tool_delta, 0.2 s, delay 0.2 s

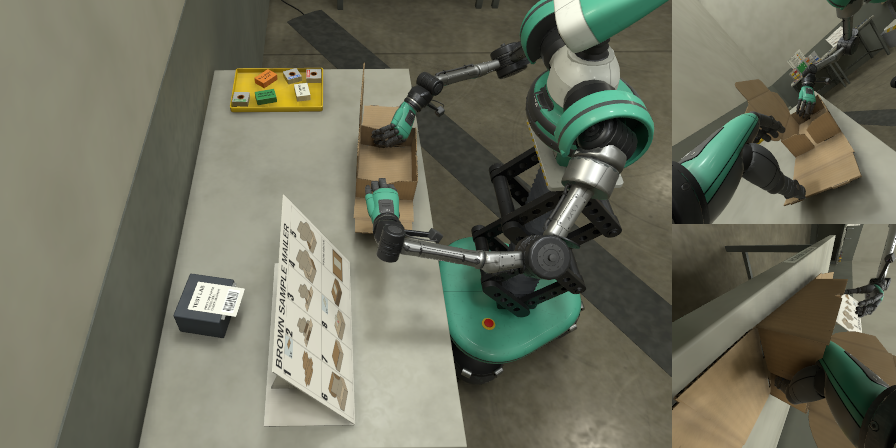R 129 1181 1291, -79 62 6, 0 10 -100, 0, tips 16 42 123, 20 54 126, 5 50 125, -13 46 121, -27 49 109. L 119 1073 929, -4 85 53, 1 53 -85, 87, tips 15 5 125, 21 -97 125, 4 -97 125, -12 -96 121, -28 -97 106. Base. Camera 1208, 0 77 63, 100 0 0

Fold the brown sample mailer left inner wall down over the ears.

R506499505499500500501t504537477i499476488m500487493r501497498l500500500 L483532545519496488508t500504500i500495500m500494500r500493500l501497498 B500500500
